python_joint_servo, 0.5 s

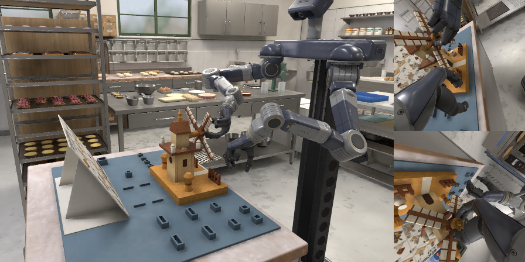R joints 32 78 -103 105 13 -43 -34, 568 0 1117, 98 -2 -18, -8 87 -49, 27, tips 15 26 124, 24 68 126, 6 67 125, -10 43 56, -22 42 51. L joints 44 48 -56 83 67 -83 -46, 524 170 1020, 0 0 -100, -42 91 0, 45, tips 15 -17 124, 24 -76 125, 6 -77 126, -10 -40 66, -21 -39 59. Torso joints 707. Base. Camera 1132 979 1448, -45 -85 -28, -88 47 1
right.servo_j([0.551, 1.360, -1.805, 1.832, 0.234, -0.745, -0.590])
right.gripper.move(0.027)
right.move_thumb(0.015, 0.026, 0.124)
right.move_index(0.024, 0.068, 0.126)
right.move_middle(0.006, 0.067, 0.125)
right.move_ring(-0.010, 0.043, 0.056)
right.move_little(-0.022, 0.042, 0.051)
left.servo_j([0.769, 0.833, -0.983, 1.445, 1.177, -1.447, -0.796])
left.gripper.move(0.045)
left.move_thumb(0.015, -0.017, 0.124)
left.move_index(0.024, -0.076, 0.125)
left.move_middle(0.006, -0.077, 0.126)
left.move_ring(-0.010, -0.040, 0.066)
left.move_little(-0.021, -0.039, 0.059)
torso.move(0.707)
base.move(0.000, 0.000, 0.000)

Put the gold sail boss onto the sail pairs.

right.servo_j([0.551, 1.361, -1.804, 1.834, 0.234, -0.747, -0.590])
right.gripper.move(0.031)
right.move_thumb(0.014, 0.023, 0.124)
right.move_index(0.024, 0.070, 0.126)
right.move_middle(0.006, 0.070, 0.125)
left.move_index(0.024, -0.077, 0.125)
